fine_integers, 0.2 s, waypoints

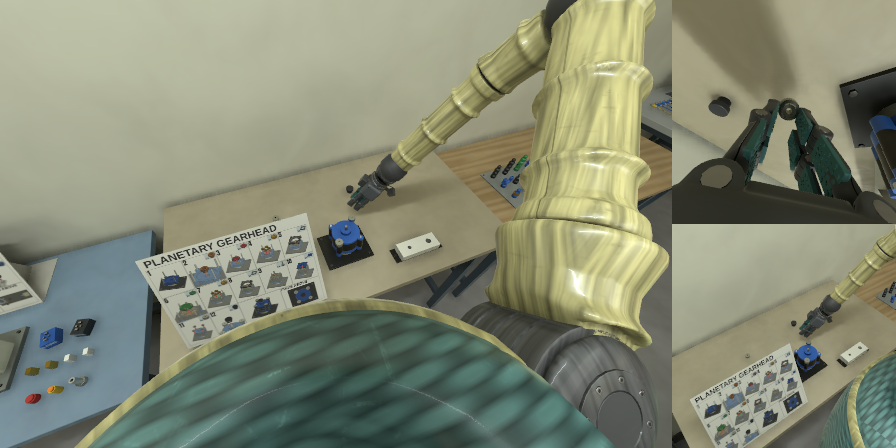R 688 -336 70, 32 34 -88, -72 69 0, 23. Base. Head -21 53. Camera 119 -29 792, 55 -22 -80, -37 -93 0
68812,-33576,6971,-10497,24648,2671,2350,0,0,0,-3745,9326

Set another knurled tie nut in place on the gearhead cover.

68759,-34389,7043,-11444,23086,3682,0,-5,0,0,-3738,9322
